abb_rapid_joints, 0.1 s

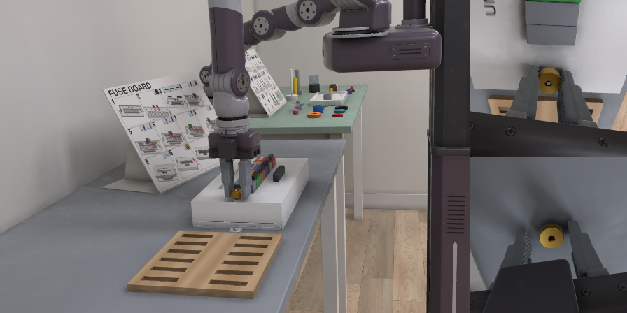R joints 20 108 -18 40 0 49 -18, 565 -375 18, 0 0 -100, -5 -100 0, 48. L joints 38 42 45 93 -156 -1 -161, 299 373 76, 0 -1 -100, -99 14 0, 26. Torso joints 855. Base. Camera -21 1541 427, 26 -94 -22, -97 -25 -6
T_ROB_R: MoveAbsJ [20.4,107.9,-17.6,40.4,0.3,49.1,-17.6], vmax, fine, tool0;
T_ROB_R: g_MoveTo 47.6;
T_ROB_L: MoveAbsJ [38.1,41.8,44.9,93.1,-155.6,-0.7,-160.8], vmax, fine, tool0;
T_ROB_L: g_MoveTo 25.6;
Set_torso [854.9];
Set_base [0.0,0.0,0.0];

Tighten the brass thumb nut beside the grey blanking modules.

T_ROB_R: MoveAbsJ [20.4,107.9,-17.6,40.5,0.3,49.1,-17.6], vmax, fine, tool0;
T_ROB_L: MoveAbsJ [38.2,41.6,45.1,93.1,-155.6,-0.7,-160.8], vmax, fine, tool0;
T_ROB_L: g_MoveTo 19.6;
Set_base [0.0,0.1,0.0];
